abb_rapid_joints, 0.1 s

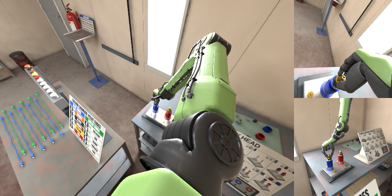R joints -64 104 103 -35 138, 364 -512 989, 1 3 -100, 79 -62 -1, 13, tips 15 30 124, 24 57 125, 6 58 125, -11 43 56. Torso joints 892. Base. Head -52 50. Camera 98 -61 1643, 39 -51 -77, -79 -61 0
MoveAbsJ [-64.3,103.7,103.4,-34.6,137.6], vmax, fine, tool0;
g_MoveTo 12.8;
Set_thumb [15.0,29.9,124.5];
Set_index [23.8,57.5,125.0];
Set_middle [5.6,58.0,125.2];
Set_ring [-10.6,43.2,55.7];
Set_torso [892.4];
Set_base [0.0,0.0,0.0];
Set_head [-52.1,50.0];

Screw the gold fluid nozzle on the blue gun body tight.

MoveAbsJ [-64.6,103.2,103.8,-35.7,145.5], vmax, fine, tool0;
g_MoveTo 0.0;
Set_thumb [16.5,40.0,121.5];
Set_index [22.6,52.8,123.4];
Set_middle [6.2,52.0,123.4];
Set_ring [-10.8,43.3,55.5];
Set_base [0.1,0.0,0.0];
